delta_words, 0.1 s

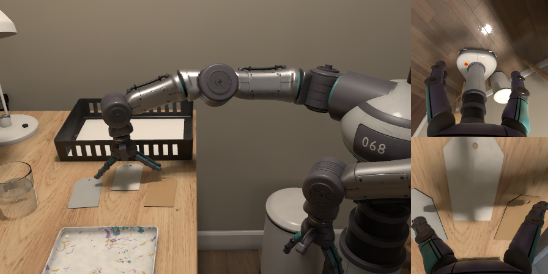R -176 539 764, 7 100 1, 98 -8 20, 83, tips 0 -72 80, 8 70 83, -8 70 83. L 184 529 489, 0 100 0, -72 0 69, 83, tips 0 50 96, 8 -49 97, -8 -49 97. Camera 558, 0 49 87, 100 0 0

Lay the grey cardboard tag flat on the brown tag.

R left 1 away 1 tipaway 0t500499499i500502497m500502497 L right 0
